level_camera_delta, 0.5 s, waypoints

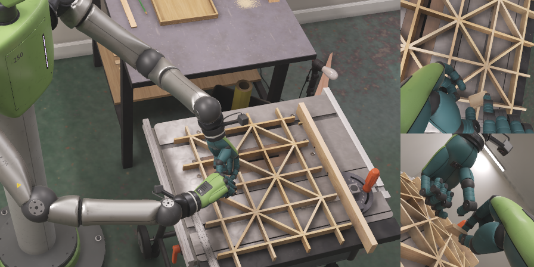R 217 1512 1038, 72 65 24, 43 -70 57, 0, tips 15 39 125, 16 56 126, 6 45 62, -10 43 56, -22 42 51. L 206 1519 1072, 0 57 -82, -56 -68 -47, 19, tips 17 -23 107, 17 -71 107, 6 -43 74, -10 -40 65, -21 -40 59. Camera 1636, 7 77 63, 100 -8 0

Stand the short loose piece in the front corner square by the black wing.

R507511477466494516501t502512496i502488496m500500500r500500500l500500500 L499491524500500500499t499500500i500500500m500500500r500500500l500501501
